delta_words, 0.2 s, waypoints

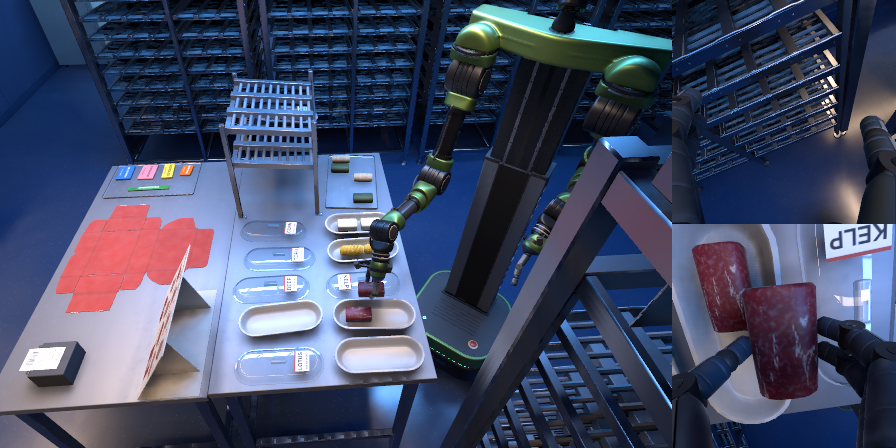R 129 1184 901, -14 99 3, 0 -3 100, 50, tips 0 -34 145, 12 34 147, -12 34 147. L 645 1025 807, -6 51 -86, -90 35 26, 126, tips 0 75 145, 12 -74 147, -12 -74 147. Base. Camera 1289, 0 69 72, 100 0 0

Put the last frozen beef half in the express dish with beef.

R right 10 near 54 tipaway 0 close 15t500509499i500492499m500493498 L right 0 tipaway 0
